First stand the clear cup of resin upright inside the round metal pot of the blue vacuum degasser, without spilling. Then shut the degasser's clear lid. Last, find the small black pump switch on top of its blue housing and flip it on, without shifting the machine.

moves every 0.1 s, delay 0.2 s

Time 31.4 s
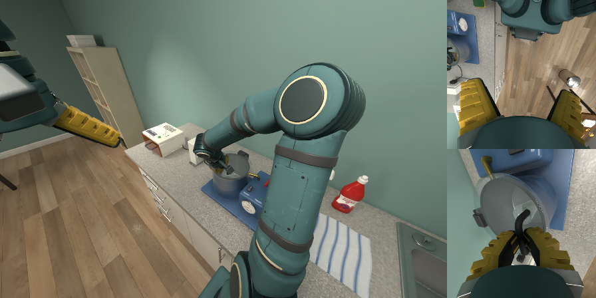C537 R498611371530585543444552435018e534520304 L446533285498600502436500423087e444514206

R501498501
R501498500
hold
hold
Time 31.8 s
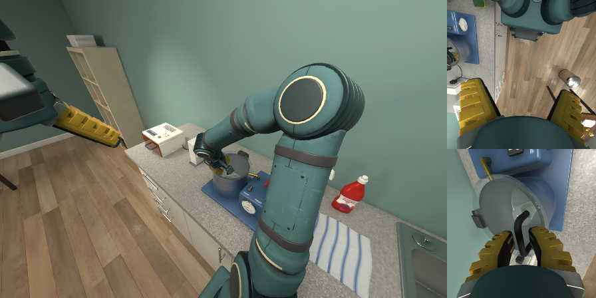C537 R498611371530586542444551435025e534520304 L446532285498600502436500423087e444514206

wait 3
R499499499
R498496498
R498492496
R498488494
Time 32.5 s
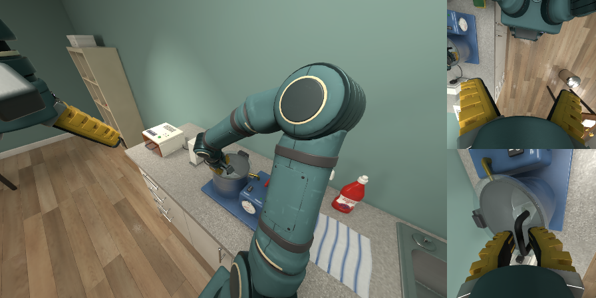C537 R498611371530586542444551435024e534520304 L446532285498600502436500423087e444514206

R498486492
R500484491
R505482489499500501500
R510482488498500503476
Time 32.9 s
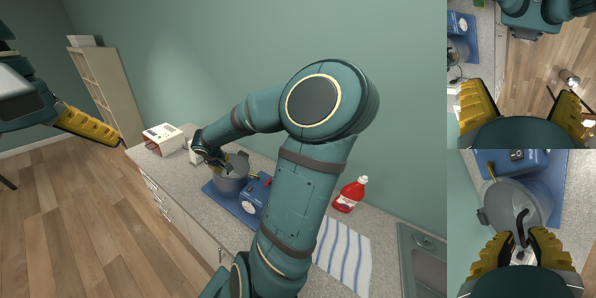C537 R497605368530586542444551435024e534519299 L446532285498600502436500423087e444514206

R517485488496500504500e502493467
R523489490494500504500
R526493492493500505500
R526495494492500506500
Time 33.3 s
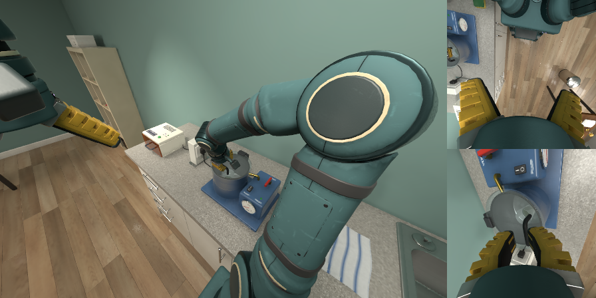C537 R503599363526588539442546433015e535516288 L446532285498600502436500423087e444514206

R528497495491500507500
R529499496491500508500
R528502498492500508500
R527505499492500507500
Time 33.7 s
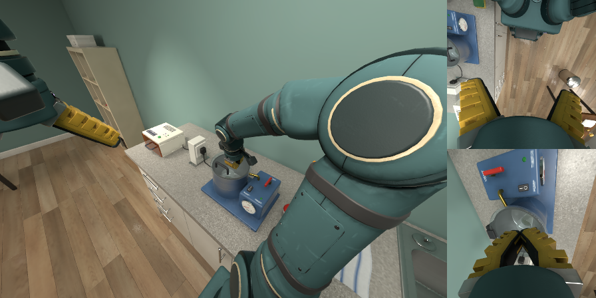C537 R514597361518594528439533428000e537515279 L446532285498600502436500423087e444514206

R526509499492500506500
R524513499493500505500
R521517500494500504500
R518520501495500504500
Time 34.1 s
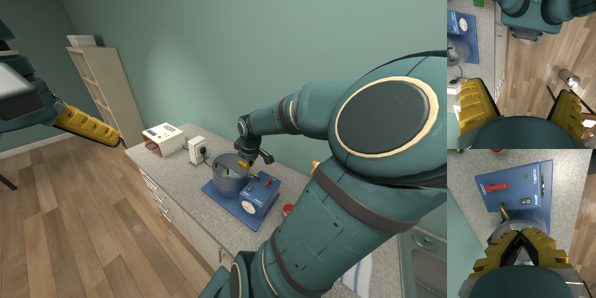C537 R526600360508598517436518425000e540515278 L446532285498600502436500423087e444514206

R514523502
R510524502499501501500
R507523501
R505522500
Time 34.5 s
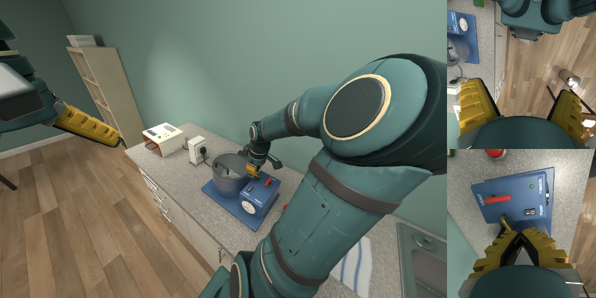C537 R533609361503599511436511424000e541516283 L446532285498600503436500423087e444514206

R503519500
R501518500
R500515500
R500512500
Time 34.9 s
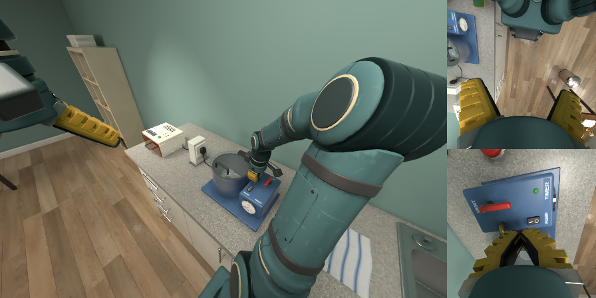C537 R534618361503599511435510425000e540517289 L446532285498600503436500423087e444514206

R500508500
R500504499
R500502499
hold
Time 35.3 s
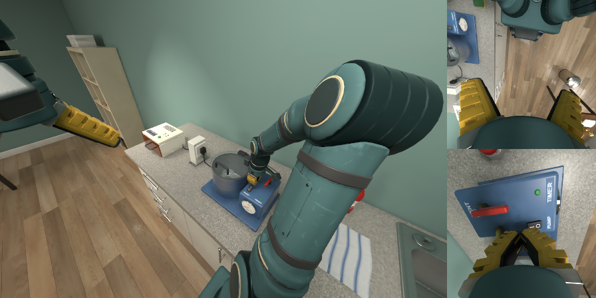C537 R534622361503599511435510425000e540518293 L446532285498600502436500423087e444514206

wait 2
R500501501
R500502501
R500504501
R500505500
